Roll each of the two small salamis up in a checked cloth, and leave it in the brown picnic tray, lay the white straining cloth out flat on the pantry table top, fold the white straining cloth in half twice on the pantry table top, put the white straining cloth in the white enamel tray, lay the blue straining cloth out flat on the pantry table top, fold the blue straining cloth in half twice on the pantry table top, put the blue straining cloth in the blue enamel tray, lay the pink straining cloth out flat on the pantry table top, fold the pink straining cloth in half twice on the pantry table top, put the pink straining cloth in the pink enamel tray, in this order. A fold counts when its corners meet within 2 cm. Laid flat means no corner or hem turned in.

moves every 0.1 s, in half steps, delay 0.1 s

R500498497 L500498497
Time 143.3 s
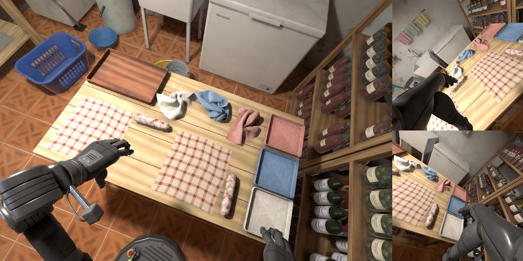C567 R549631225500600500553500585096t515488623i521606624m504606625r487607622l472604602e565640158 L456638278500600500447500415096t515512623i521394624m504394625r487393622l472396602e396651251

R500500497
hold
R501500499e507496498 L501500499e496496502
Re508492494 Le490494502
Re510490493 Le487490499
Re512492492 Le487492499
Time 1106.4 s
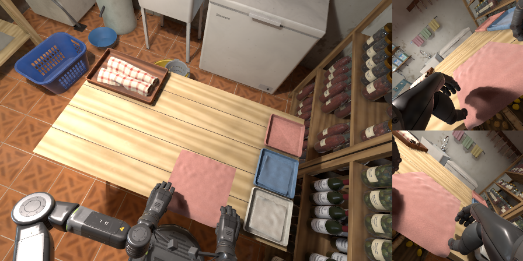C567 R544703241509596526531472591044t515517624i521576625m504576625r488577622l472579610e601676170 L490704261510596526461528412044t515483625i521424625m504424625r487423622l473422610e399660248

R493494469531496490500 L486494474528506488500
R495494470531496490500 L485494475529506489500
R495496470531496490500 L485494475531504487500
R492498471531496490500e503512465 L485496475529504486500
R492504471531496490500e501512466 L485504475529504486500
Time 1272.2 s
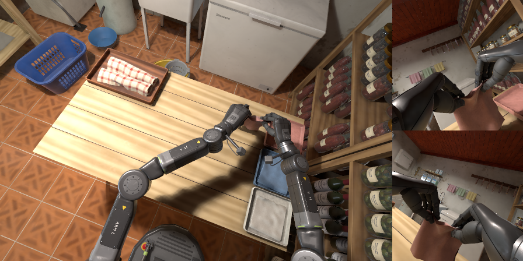C567 R590673338474566571505428569000t515537626i523552626m504552627r488547622l473549609e595651210 L572673343559567545465572440000t517462626i524449626m503448626r487453622l472451610e465665269

Rt500516495i498493497m501493496e496506507
hold
Rt501516495 L499498499
Rm500492497 L499498499
hold
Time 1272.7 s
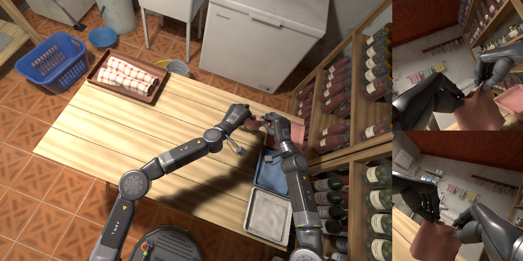C567 R590673338474566571504428569000t515537626i522553626m504552627r488547622l473549609e595652211 L572673343559566546466572440000t517462626i524449626m503448626r487453622l472451610e465666269

hold
hold
R496496496 L494498497
hold
hold
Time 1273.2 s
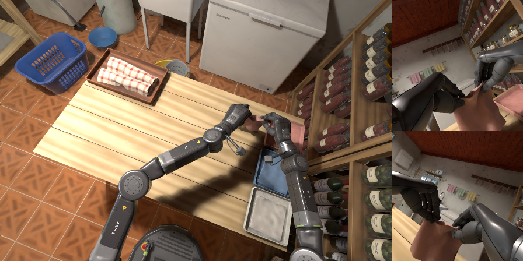C567 R589673338474566571504428569000t515537626i522553626m503552628r488547622l473549609e595652210 L572673343559566546466572440000t517462626i524449626m503448626r487453622l472451610e465666269

hold
hold
hold
hold
hold
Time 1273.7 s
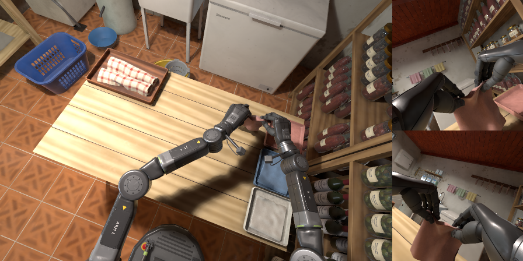C567 R589673338474566571504428569000t515537626i522553626m503552628r488547622l473549609e595651210 L572673343559566546466572440000t517462626i524449626m503448626r487453622l472451610e465666269

hold
hold
B506496497
B516489492
L503500500 B528481487
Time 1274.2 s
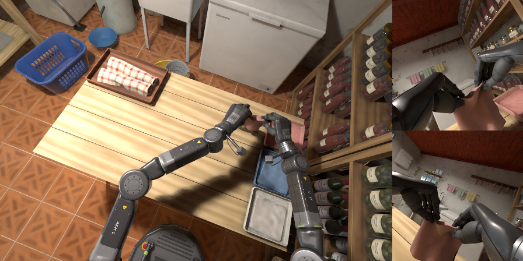C567 R591672338475566571504427568000t515537626i522553626m503552628r488547622l473549609e596652211 L573672343560566546466572440000t517462626i524449626m503448626r487453622l472451610e466666270

B537475482
B544470478
B547468477
B547468478
B543471479
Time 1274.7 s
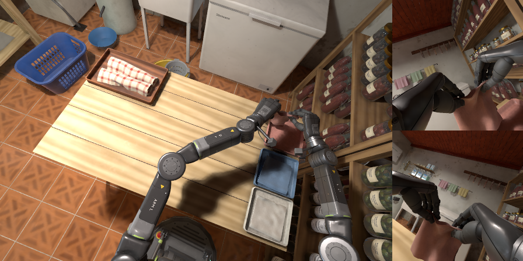C567 R627673345480566573510428568000t515537626i522553626m503552628r488547622l473549609e619652217 L609673352562567541461572442000t517462626i524449626m503448626r487453622l472451610e494666284

B535476482
B525483487
L488494495 B513491494
hold
hold
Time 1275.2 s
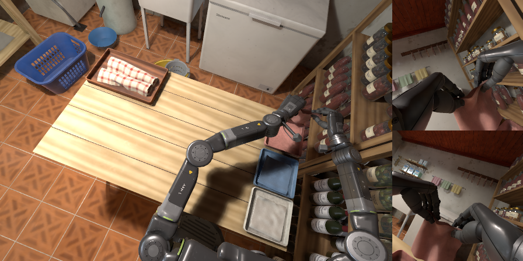C567 R650673348483566573513428568000t515537626i522553626m503552628r488547622l473549609e639651220 L633673355564567538458572445000t517462626i524449626m503448626r487453622l472451610e516666295

hold
hold
hold
hold
hold
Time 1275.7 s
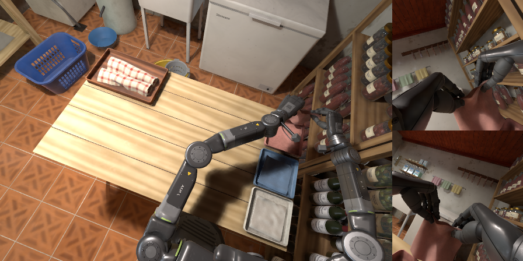C567 R649673348483566573513428568000t515537626i522553626m503552628r488547622l473549609e638652220 L632673355564567538458572444000t517462626i524449626m503448626r487453622l472451610e517666295

hold
hold
hold
hold
L497498497
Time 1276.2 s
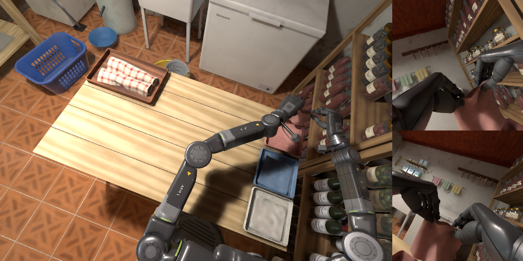C567 R649673348483566574513428568000t515537626i522553626m503552628r488547622l473549609e638651220 L632673355564566538458572444000t517462626i524449626m503448626r487453622l472451610e517666295

hold
hold
hold
hold
hold
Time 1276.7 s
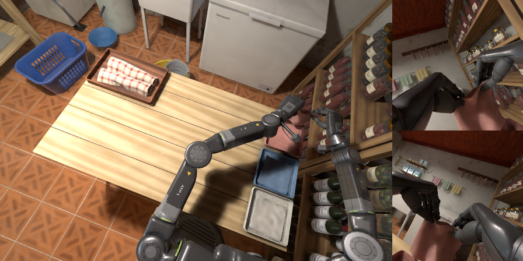C567 R649673348483566574513428568000t515537626i522553626m503552628r488547622l473549609e638651220 L632673355564566538458572444000t517462626i524449626m503448626r487453622l472451610e517666295

hold
hold
hold
hold
hold
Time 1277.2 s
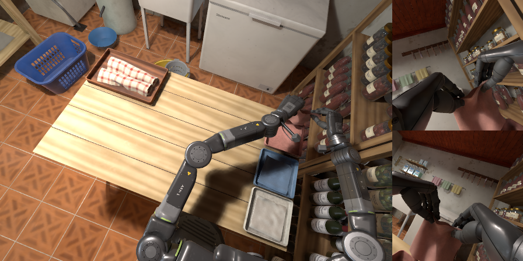C567 R649673348483566574513428568000t515537626i522553626m503552628r488547622l473549609e638651220 L632673355564566538458572444000t517462626i524449626m503448626r487453622l472451610e517666295

hold
hold
hold
R499498507501500499500 L499498507
R504498517 L504500517503500500500
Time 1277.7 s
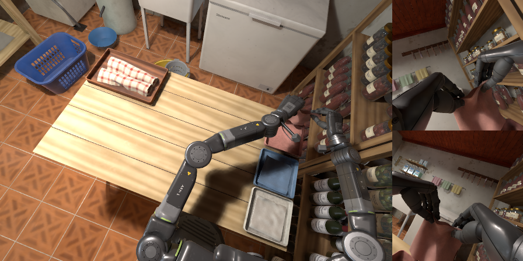C567 R649673348483566574513427568000t515537626i522553626m503552628r488547622l473549609e638651220 L632673355564566538458572444000t517462626i524449626m503448626r487453622l472451610e517666295

R505502527504500498500 L507502528504500498500
R508502532504500498500e475548545 L507504534506500497500
R508508532507500498500t501517494 L506506532507500495500
R508514527508500497500 L505512527508500497500
R503524514t501519494i498491497m501492496 L501522514
